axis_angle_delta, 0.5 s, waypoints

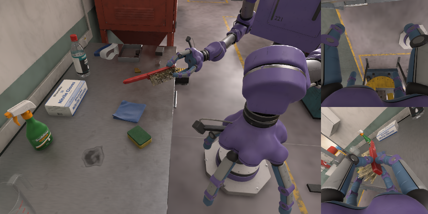R 450 -369 150, 94 -32 -13, -15 -4 -99, 30, tips 0 -19 179, 17 -1 178, 0 31 182, -58 0 180. L 787 200 252, -2 8 -100, -13 -99 -8, 195, tips 0 110 179, 110 0 179, 0 -110 179, -110 0 179. Camera 1112 256 702, -51 -54 -67, -73 68 1

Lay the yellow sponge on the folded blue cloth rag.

right position: -3.0 -1.6 -1.5; rotation: -0.97 0.19 -0.18 21.1; gripper: 1.6; thumb: 0.0 1.6 -0.9; index: -1.6 -0.3 -0.9; middle: -0.4 -2.5 -1.2; ring: 2.2 0.0 -0.6
left position: 0.0 0.0 0.0
